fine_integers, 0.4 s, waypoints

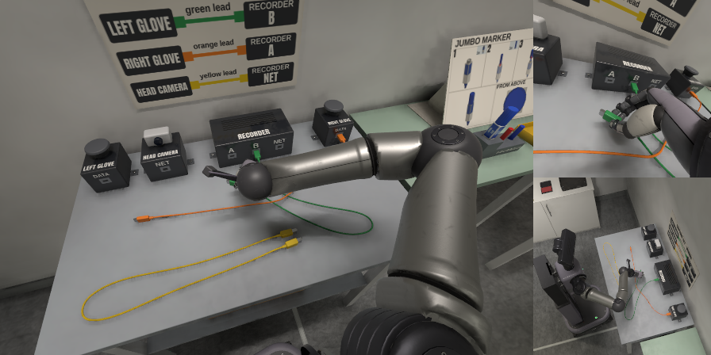R 518 -149 70, 32 32 -89, 71 -71 0, 4, tips 12 30 104, 20 47 105, 5 47 105, -8 36 47. Base. Head -26 50. Camera 120 -36 570, 58 -29 -76, -44 -90 0
51763,-14854,7031,-26703,-11053,-6443,423,1225,3041,10398,1978,4714,10520,539,4733,10514,-834,3569,4706,0,0,0,-4586,8669

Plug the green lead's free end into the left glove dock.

53577,-13800,7411,-25965,-9748,-5259,0,1323,4335,9999,1876,3910,10220,431,4026,10205,-829,3500,4759,-1,11,1,-4581,8668
